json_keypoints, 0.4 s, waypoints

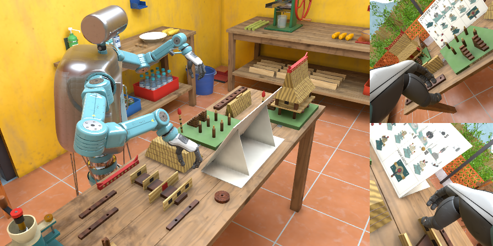R 397 -394 861, 0 0 -100, 92 -39 0, 30, tips 15 24 124, 23 69 125, 6 69 125. L 548 294 936, 0 0 -100, -79 61 0, 27, tips 16 -26 124, 24 -68 126, 6 -68 125. Base. Camera 271 -1427 1641, 10 86 -50, 99 -14 -5
{"right": {"points": [396.2, -394.0, 980.8, 373.9, -384.0, 860.7, 419.6, -403.4, 860.9], "thumb": [15.1, 24.4, 124.3], "index": [23.2, 69.2, 125.1], "middle": [6.0, 68.9, 125.2]}, "left": {"points": [547.6, 293.9, 1056.4, 529.1, 308.8, 936.4, 566.5, 279.7, 936.4], "thumb": [15.6, -25.5, 124.0], "index": [23.6, -67.9, 125.6], "middle": [6.1, -67.9, 125.1]}, "base": [0.0, 0.0, 0.000]}

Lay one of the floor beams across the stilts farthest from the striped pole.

{"right": {"points": [350.2, -549.5, 948.7, 333.2, -531.9, 828.7, 367.8, -567.4, 828.8], "thumb": [15.5, 24.5, 124.3], "index": [23.3, 69.1, 125.1], "middle": [6.0, 68.9, 125.3]}, "left": {"points": [547.6, 293.7, 1056.4, 529.1, 308.8, 936.5, 566.5, 279.6, 936.4], "thumb": [15.8, -26.1, 123.9], "index": [23.6, -68.0, 125.6], "middle": [6.0, -67.5, 125.0]}}
